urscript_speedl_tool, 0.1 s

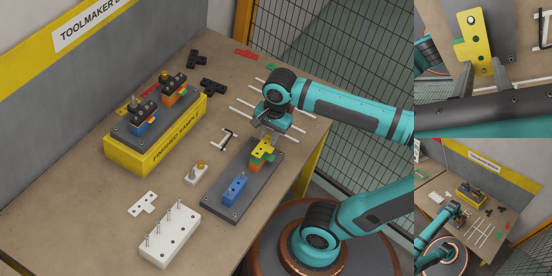R 269 1180 1030, 0 100 0, -84 0 54, 31. Camera 1292, 5 76 65, 100 -7 0

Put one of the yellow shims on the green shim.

speedl(in_tool([0.000, -0.005, 0.018, 0.00, 0.00, 0.00]), a=5)
rq_move(205)
